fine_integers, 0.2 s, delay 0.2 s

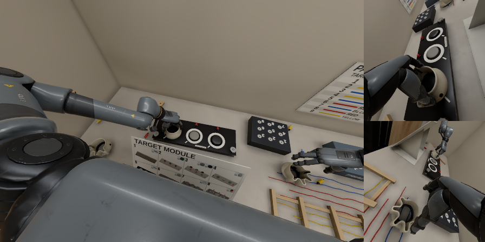R 392 -469 133, 0 0 -100, 8 100 0, 96, tips 17 -13 122, 29 102 125, 6 107 125, -13 40 67. L 420 169 79, -4 6 -100, -58 81 7, 54, tips 16 1 124, 28 -94 126, 6 -45 64, -14 -43 57. Base. Head 17 57. Camera 117 21 671, 52 16 -84, 29 -96 0
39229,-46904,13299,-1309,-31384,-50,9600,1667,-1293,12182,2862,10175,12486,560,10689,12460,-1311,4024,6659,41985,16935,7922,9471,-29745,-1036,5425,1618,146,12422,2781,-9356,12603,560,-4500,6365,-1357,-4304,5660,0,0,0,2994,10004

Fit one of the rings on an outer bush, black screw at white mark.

39222,-46914,13309,-1309,-31385,-50,9600,1660,-1268,12200,2952,10575,12297,560,10701,12459,-1315,4016,6620,42020,16929,7597,9455,-29755,-1019,3910,1895,-1962,12514,2720,-7655,12749,560,-4508,6365,-1349,-4313,5662,-3,0,4,2988,10002
